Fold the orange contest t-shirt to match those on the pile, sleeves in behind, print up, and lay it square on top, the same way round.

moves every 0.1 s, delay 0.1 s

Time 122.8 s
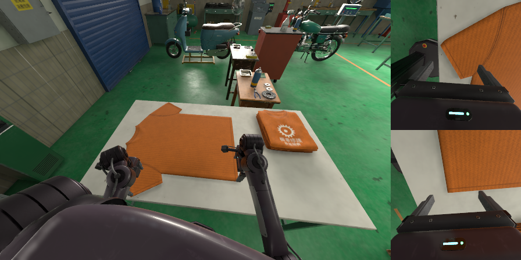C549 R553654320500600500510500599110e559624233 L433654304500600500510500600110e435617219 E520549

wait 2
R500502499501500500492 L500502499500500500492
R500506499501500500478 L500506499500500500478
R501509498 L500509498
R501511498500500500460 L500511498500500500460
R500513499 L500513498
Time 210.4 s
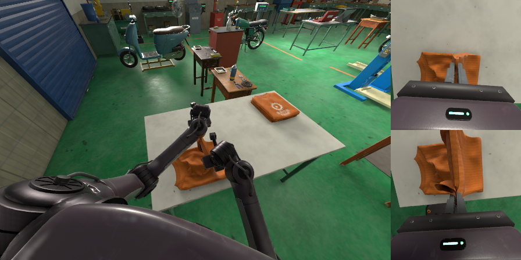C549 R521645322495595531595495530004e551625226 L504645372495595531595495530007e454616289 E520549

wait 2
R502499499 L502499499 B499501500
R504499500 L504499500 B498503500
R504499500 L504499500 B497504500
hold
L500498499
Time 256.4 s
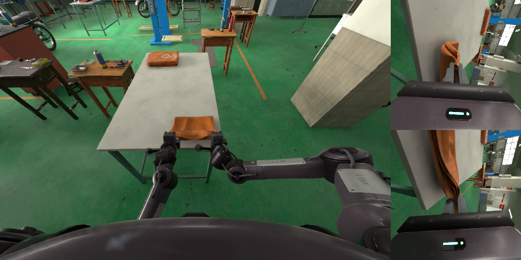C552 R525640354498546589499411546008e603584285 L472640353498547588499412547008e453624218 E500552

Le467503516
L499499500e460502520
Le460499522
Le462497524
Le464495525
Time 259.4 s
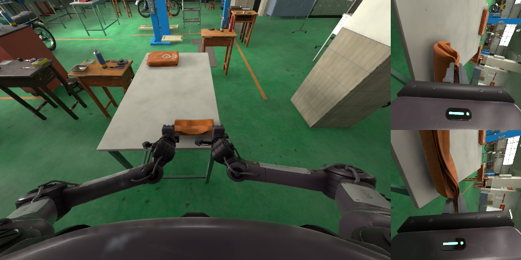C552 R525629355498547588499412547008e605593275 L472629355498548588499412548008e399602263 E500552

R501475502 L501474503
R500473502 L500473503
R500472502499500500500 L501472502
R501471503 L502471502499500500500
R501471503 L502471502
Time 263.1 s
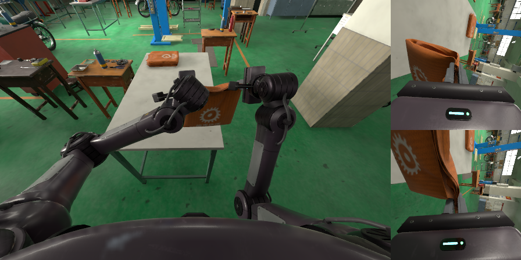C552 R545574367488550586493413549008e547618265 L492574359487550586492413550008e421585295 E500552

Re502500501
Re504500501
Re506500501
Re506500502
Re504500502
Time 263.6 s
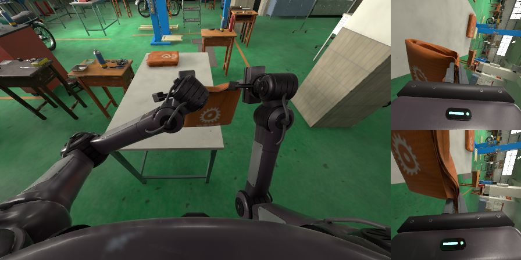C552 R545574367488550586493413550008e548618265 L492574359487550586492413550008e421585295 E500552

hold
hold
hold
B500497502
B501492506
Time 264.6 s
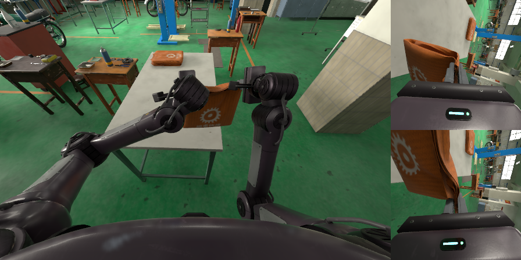C552 R545574367488550586493413550008e548618264 L492574360487550586492413550008e420585296 E500552

B508456534
B509452537
R502499499 B510448540
B511444544
R502499499500499500500 B512440546
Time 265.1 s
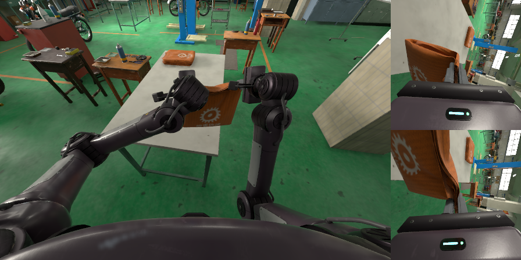C552 R545574367488550586493413549008e547618264 L492574360488550586492413550008e420585296 E500552

R501500499e500499501 B513438548
Re503499501 B513436549
B514435551
B514434551
B514434551
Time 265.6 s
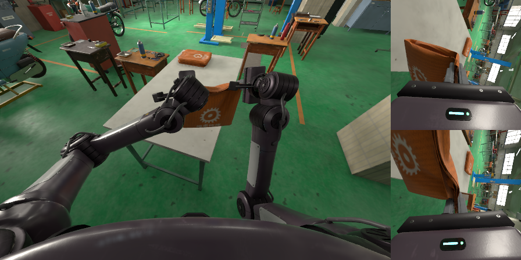C552 R545574367487550586493413549008e546618264 L492574360487550586493413550008e419585296 E500552

B513434551
B513435551
B513437549
B513439547
B512442545
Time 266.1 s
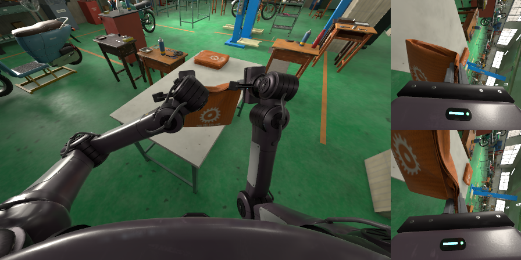C552 R545574367487550586493413550008e546618264 L492574360487550586493413550008e419585296 E500552

B511446542
B510450539
R498498498 B508454536
L498499498 B507458532
B507464528
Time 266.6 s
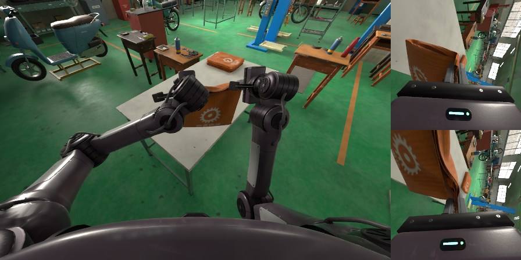C552 R545574367487550586493413550008e547618264 L492574359487550586493414550008e419585296 E500552

B506470523
B504475519
B503481514
B502488510
B501495505
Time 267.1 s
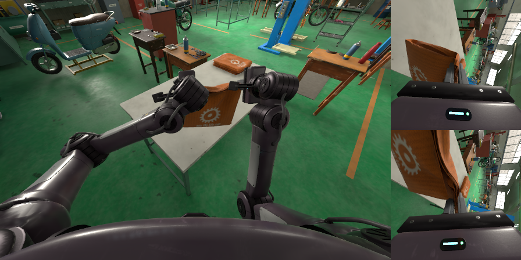C552 R544574367487550586493413550008e548618265 L492574359487550586493413550008e420585295 E500552

B502497502
B505493503
B510486507
B516479510
B521473513
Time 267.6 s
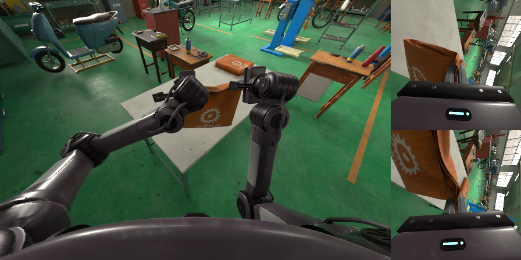C552 R545574367487550586492413549008e550618265 L492574360488550586492413549008e422585296 E500552

B525467516
B528462518
B532457520
B535454523
B538451525
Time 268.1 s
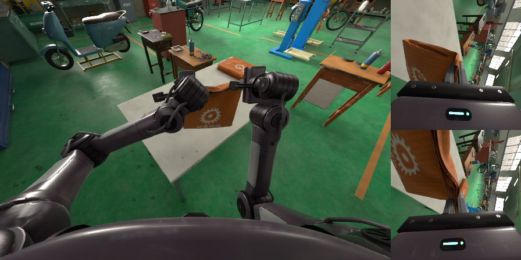C552 R545574367487550586492413549008e547618263 L492574360488550586492413550008e420585294 E500552

B540448526
B542446526
B543445527
B543445527
B542445527
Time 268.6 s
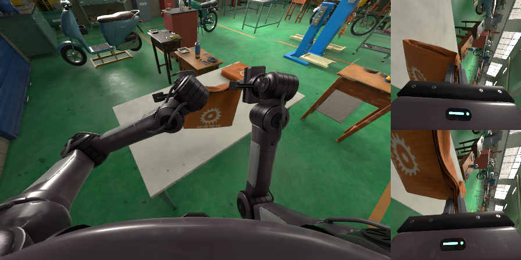C552 R545574367487550586493413550008e546618262 L492574360487550586493414550008e419585294 E500552

B541447526
B540449525
B537452524
B534455522
B531459520
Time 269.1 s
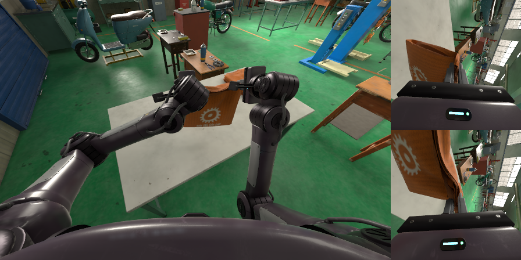C552 R545574367487550585493414550008e546618262 L492574359487550586493414550008e419585293 E500552

B528464518
B523470515
B518476512
B514481509
B509488506
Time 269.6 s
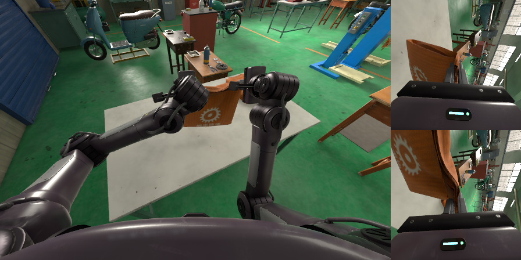C552 R544574366487550586493413550008e548618263 L492574359487550586493414550008e419585294 E500552

B504495502
B502497501
B503493502
B505487503
B507481504
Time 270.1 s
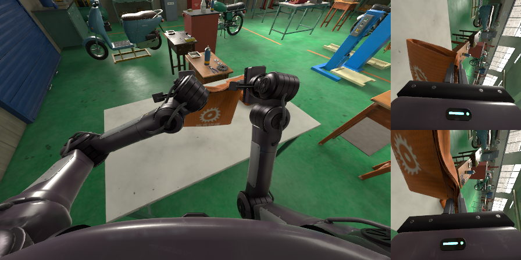C552 R545574367487550586492413549008e550618265 L492573359488550586492413549008e422585296 E500552

B510475506
B513470508
B515465509
B516460510
B518456511
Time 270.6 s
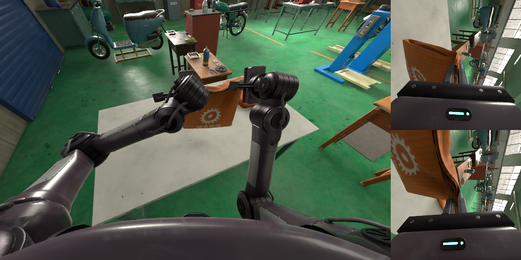C552 R545574367487550586492413550008e547618264 L492574360488550586492413550008e420585295 E500552

B520451512
B522448513
B523444514
B524441514
B526438515
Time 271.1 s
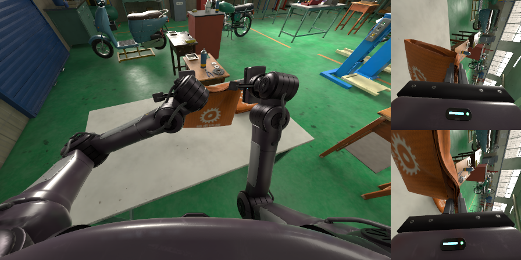C552 R545574367487550586492413550008e546618264 L492574360487550586492413550008e418585294 E500552

B527437516
B527435517
B528434517
B529433517
B528433516
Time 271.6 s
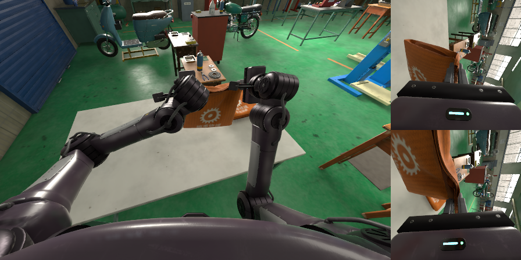C552 R545574367487550586492413549008e546618264 L492574360487550586492413550008e418585294 E500552

B527434516
B527435516
B527436516
B526438516
B525440515
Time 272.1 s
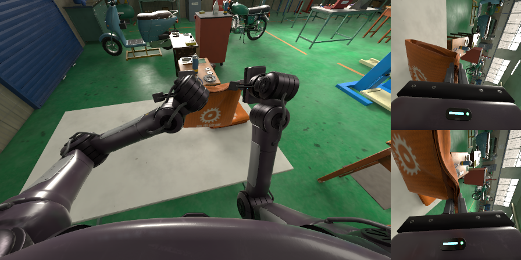C552 R545574367487550586493413549008e546618264 L492574359487550586493413550008e418585294 E500552

B524443514
B522447513
B521451513
B519455512
B517459510
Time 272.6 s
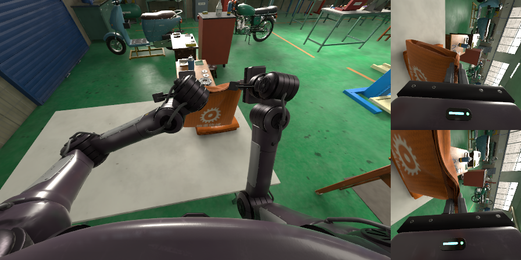C552 R544574367487550586493413550008e546618264 L492574359487550586493413550008e418585294 E500552

B515464509
B513469508
B510474506
B508479505
B506485504
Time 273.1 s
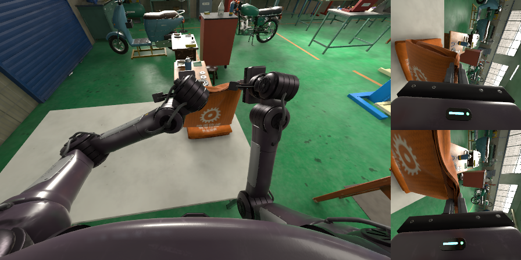C552 R544574367487550586493413550008e547618264 L492574359487550586493414550008e419585294 E500552

B504491502
hold
hold
hold
hold
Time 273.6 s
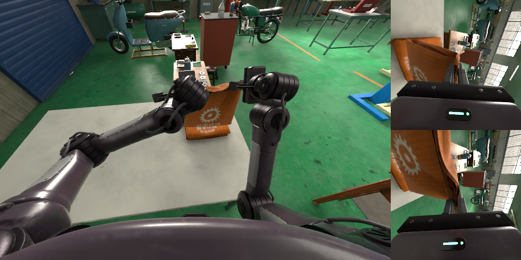C552 R545574367487550586492413550008e549618265 L492574359487550586492413550008e421585295 E500552

hold
hold
hold
hold
hold
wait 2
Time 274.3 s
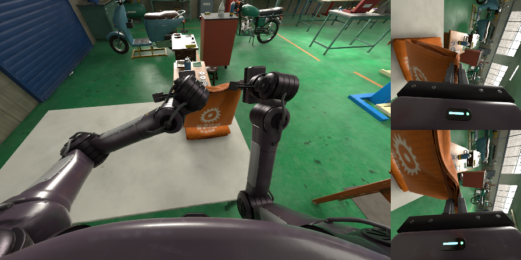C552 R545574367487550586493413550008e549618265 L492574359487550586493413550008e421585295 E500552

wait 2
R502501496 L501501496
R503502493 L503502493
R504503491499500500500 L505503491499500500500
R505504490 L505504490
R506505489 L505506490
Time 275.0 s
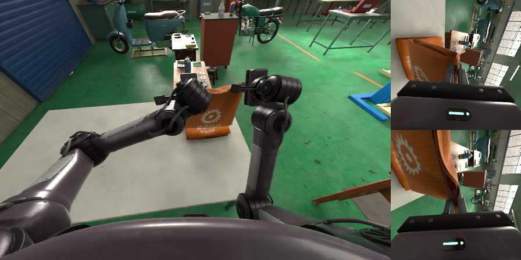C552 R546575364487551585493414550008e548619263 L494575357487551585493414550008e421585295 E500552

R506506489499501499500 L505507489499500500500
R505507490 L505508489
R505509490499500500500 L505509490499501499500
R503511491499500500500 L503510492
R502512493498501500500 L501513493498500500500
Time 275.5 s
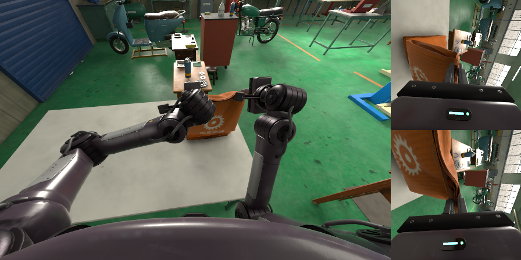C552 R549580359488552584493415552008e546621257 L496580352489552584493415552008e421585296 E500552

R501515494498500499500 L501516494498500500500
R501518495498500499500 L501518495498500500500
R500519495498500500500 L500519495498500500500
R500518496497500500500 L500518496497500499500
R499514499 L500515498497500499500
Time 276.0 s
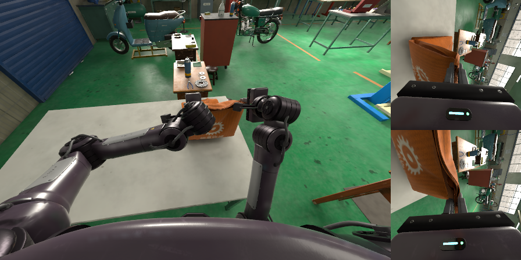C552 R550589357488556582493417555008e545623250 L497590350488556582493417555008e420587294 E500552

R499510503498500499500 L500510502
R499507510 L499506510498500500500
R498504517498500500500 L497505518
R497503522 L497504522499500499500
R497503523499500500500 L497503523499500499500
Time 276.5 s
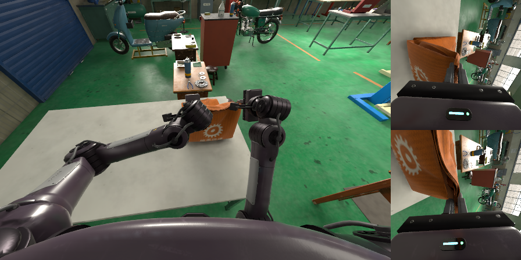C552 R549594363489559580492419559008e546623251 L496595356489559580492419558008e421591291 E500552

R497503520498500499500 L497503520498500500500
R497503517498500499500 L497503517498500500500
R498503515498500500500 L497503515498500500500
R498504514498500500500 L498504515498500500500
R498504514497500499500 L498504514498500499500
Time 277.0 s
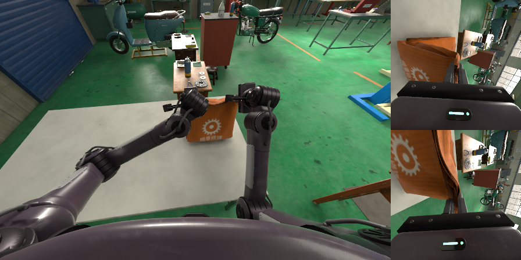C552 R547597374489562578492422562008e548620260 L494597367489562577492422562008e426597289 E500552

R498503514 L498503513498500499500
R498503512498500500500 L498503512498500500500
R498503510498500500500 L498503511498500500500
R498502509498500500500 L498503509498500499500
R498503509 L498502508
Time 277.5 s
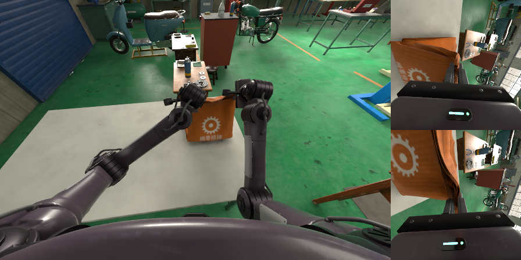C552 R546599381490566575491425565008e549617267 L493600374490566574491425565008e432601287 E500552

R499502508499500500500 L499502507499500500500
R499502506499500499500 L499502506499500500500
R499501505499500499500 L499501505499500500500
R499500504499500500500 L499501504499500500500
R499500502
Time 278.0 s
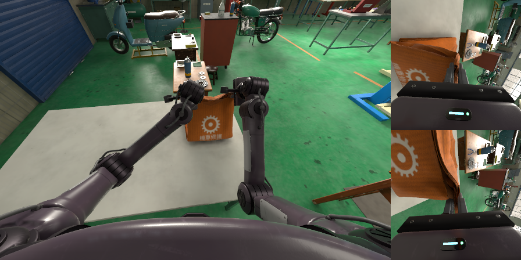C552 R546601386490568573491426567008e550616271 L493601378490568573491427567008e436602287 E500552

hold
hold
hold
R500499498
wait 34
R499500501499500500500 L499500502
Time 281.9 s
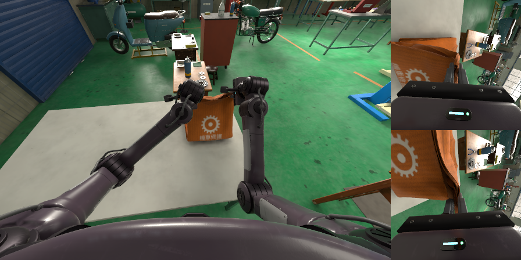C552 R546601386490568573491427567008e549615271 L493601379490568573491427567008e436602287 E500552

R499501504 L499501504499500500500
R499503507499500499500 L499503506498500500500
R499504508498500499500 L499504508498500499500
R499504509498500500500 L498504509498500499500
R498504510498500500500e495492511 L498505510498500500500
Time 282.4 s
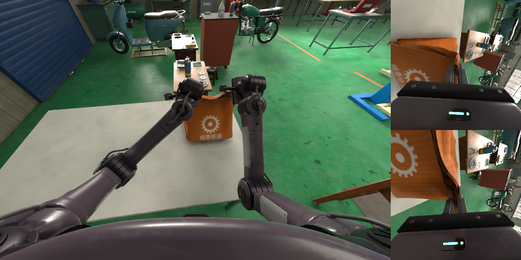C552 R545603389491570571490428569008e550614274 L492603382490570571490428569008e439603287 E500552

R497506511497500500500 L498506511498500500500
R497506512497500499500 L498506512498500499500
R498507512498500499500 L497507513497500499500
R498507512498500500500 L498507513
R498507513498500500500 L498507512498500500500
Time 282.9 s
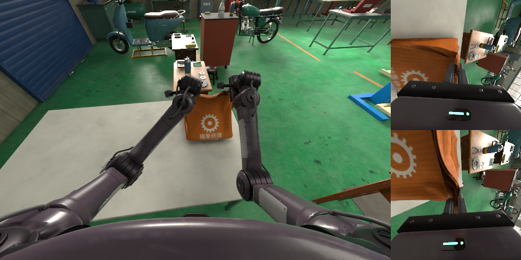C552 R544607396491573568490432572008e549610279 L491607389491573567490432573008e445602287 E500552

R498507512498500499500 L498507512498500500500
R498507511498500499500 L497507511498500500500
R498506510498500500500 L498506510498500499500
R498505509498500500500 L498505509498500499500
R498505507498500500500 L498505507
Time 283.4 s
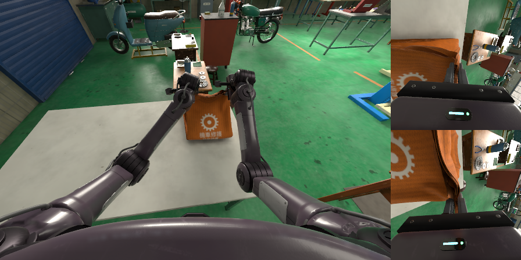C552 R543611403491576564490435575008e549605284 L490611396491576564490435575008e450600289 E500552

R499504506 L498504506499500500500
R499502504 L499503504
R499501502
L499499499
L499498499
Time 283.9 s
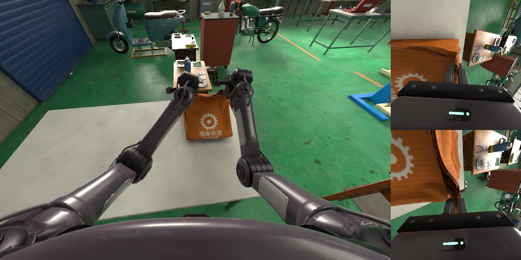C552 R543614407491577563490437577008e549603287 L490614399491578563490437577008e452599290 E500552

R500498498
hold
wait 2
L499498499
hold
hold
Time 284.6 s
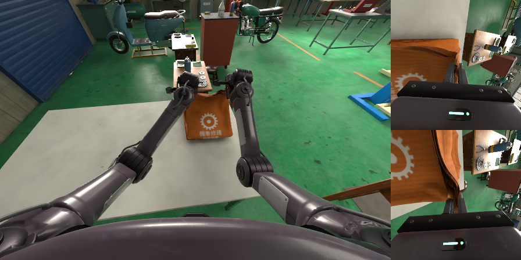C552 R543614407491577563490436577008e549603287 L490614400491577563490437577008e452599290 E500552

hold
R499499498499500500500
hold
hold
R500499499
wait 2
L499499498
R500498498
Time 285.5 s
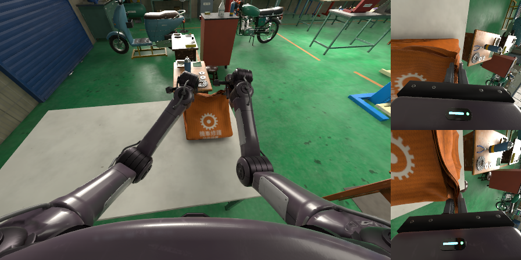C552 R543614407491578562490437577008e549602287 L490614400491577563490437577008e452599290 E500552

R500498497 L499499497 B501500500
R500499495 L499499496 B503500500
R500500495 L500499495 B504501500
R500500495 L500500494 B505501500
R500499493 L499499493 B506501500
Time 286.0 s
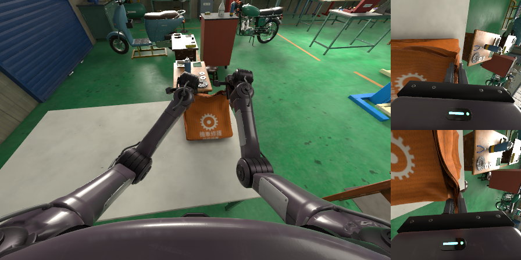C552 R543614406491578562490437577008e549603286 L490614399491577563490437577008e452599289 E500552

R500498491 L499499492 B507500500
R501499491 L500499491 B508501500
R501499490 L501499490 B509501500
R500499489 L501499489 B509501500
R500499489 L500499488 B510501500
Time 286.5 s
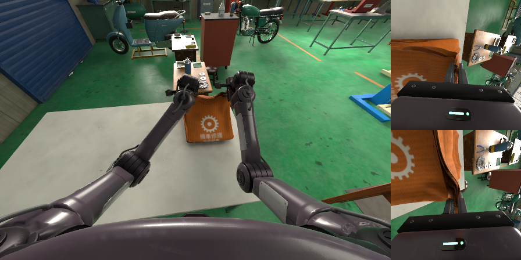C552 R543613401491578562490437577008e549606283 L490613394492577563490437577008e450601287 E500552

R501499488 L500499487 B511501500
R501499487 L500499487 B512501500
R501500486 L501499487 B513501500
R502499485 L502499486 B514502500
R502499485 L501500485 B514502500
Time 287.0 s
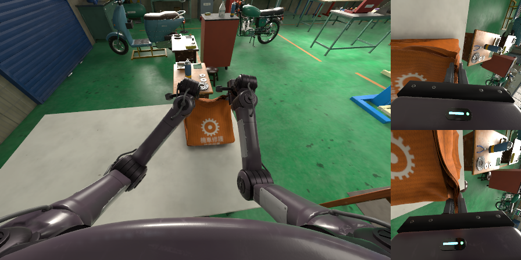C552 R544614395491578562490437577008e550610279 L491613388492577563490437577008e447604285 E500552

R501499484 L500499484 B514502500
R500499484 L501499483 B515501500
R501499483 L501499483 B516501500
R502499483 L502499483 B516502501
R502500483 L501499483 B516502500
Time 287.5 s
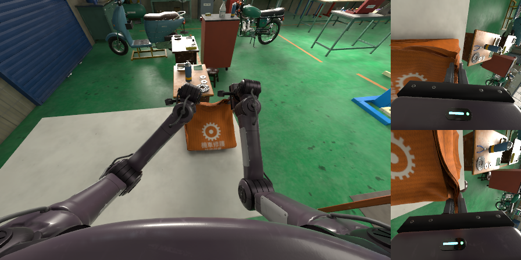C552 R545613387491578562490437577008e551614273 L492613380492577563490437577008e443606282 E500552

R500499482 L500500483 B517502500
R501498482 L501499482 B517502500
R502499483 L502499482 B517502500
R502500482 L502499482 B517502500
R501499482 L501499482 B517502500
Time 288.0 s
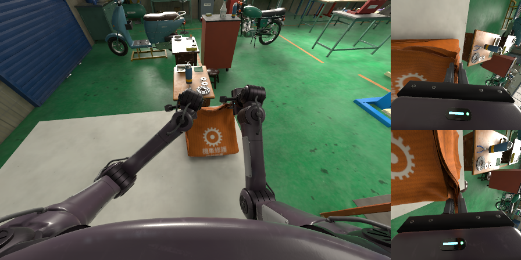C552 R546613378491578562490437577008e551618266 L493613370492577563490437577008e438608280 E500552

R501499482 L501499482 B516501500
R502500483 L501499483 B516501500
R502500482 L502499482 B516502500
R502499483 L502499483 B516502500
R501499484 L501499484 B516502501
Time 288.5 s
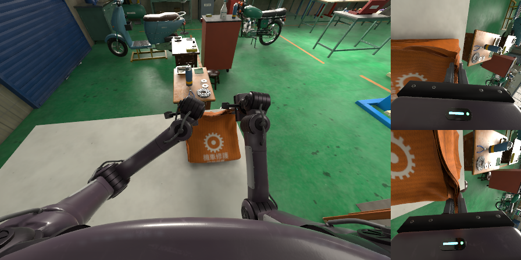C552 R547614368491578562490437577008e552621259 L494614361491577563490437577008e433608280 E500552

R501499484 L501499484e496502497 B516502501
R501500484 L501500484e496502496 B515502500
R501499484 L501500484 B514501500
R502499485 L501499485 B514501500
R502499486 L501499486 B513501500
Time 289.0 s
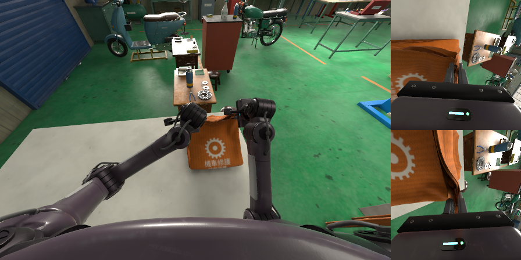C552 R548614360491578562490437577008e553623252 L495614353491577563490437577008e429607279 E500552

R501499487e505502493 L502499487 B512502500
R500500488 L501499487 B512502500
R500499488 L500499488 B511501500
R501499489 L500499489 B510501500
R502499490 L502499490 B509501500
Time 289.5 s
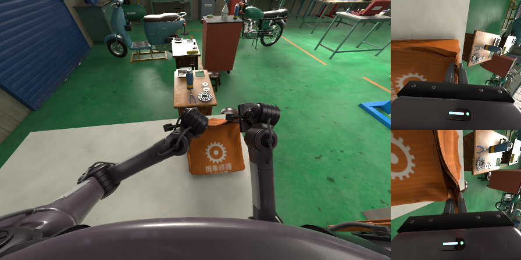C552 R549614354491578562490437577008e555624247 L496614347492577563489437577008e426606279 E500552

R501499490 L501499490 B508501500
R500500491 L500499491 B507501500
R500499493 L500500493 B507501500
R500499494 L500500494 B506500500
R500500495 L500499495 B504500500
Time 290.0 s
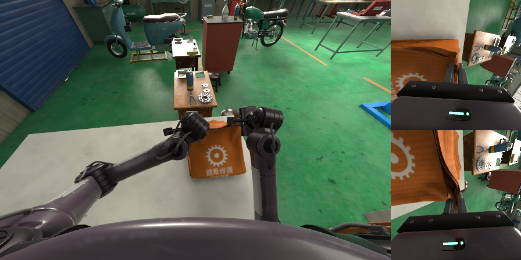C552 R550613350491578562490437577008e555625244 L496614343491577563490437577008e424606280 E500552

R501499496 L501499496 B503500500
R500498496 L501499496
B501500500
L499499498
hold
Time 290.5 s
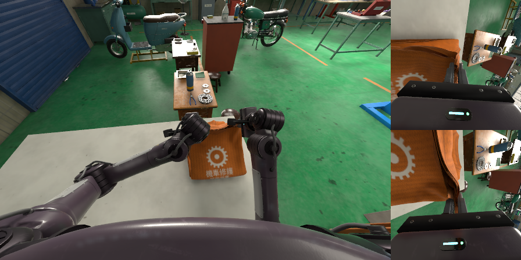C552 R550614349491578562490437577008e555625242 L497614342491577563490437577008e424605280 E500552

hold
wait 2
R499500501499500500500 L500501501499500500500
R499502504498500500500 L499502504498500500500
R499504506498500499500 L499503506498500499500
R499504507497500499500 L499504507497500499500
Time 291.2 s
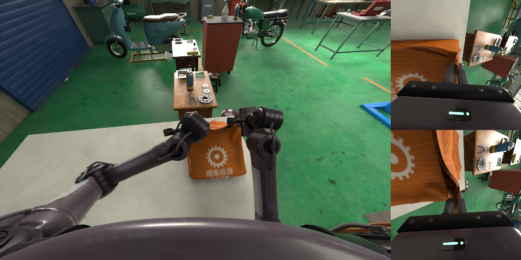C552 R550614350491579561490438578008e555625244 L496614343491578561490438578008e425606280 E500552

R499505508496500499500 L499505508497500500500
R499506509496500500500 L499506509496500500500
R498507510496500500500 L498507510496500499500
R498507511496500499500 L498508510495500499500
R498508511495500499500 L497508511495500499500
